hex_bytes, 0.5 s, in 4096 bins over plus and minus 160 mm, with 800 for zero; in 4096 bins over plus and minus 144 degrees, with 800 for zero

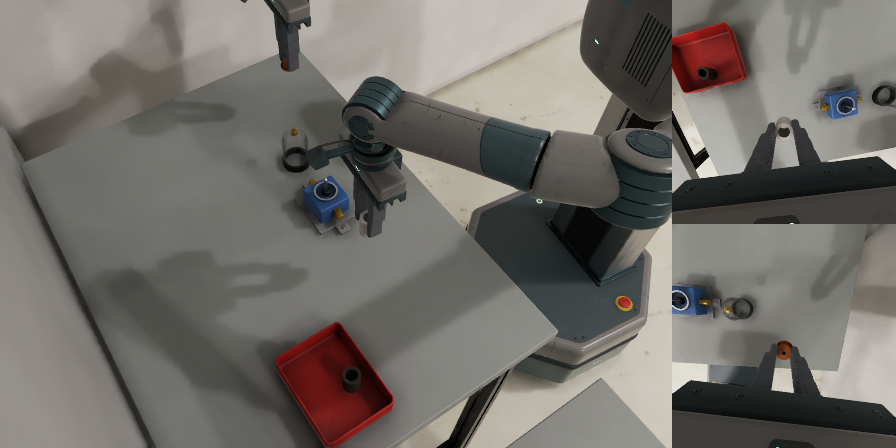R -98 883 1010, 0 100 0, -47 0 88, 24. L 51 885 613, 1 100 -1, -47 1 88, 30. Camera 1041, 0 82 57, 100 0 0

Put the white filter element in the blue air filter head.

802805803800800800E3E83DDDB8A27FE7FB800D7F
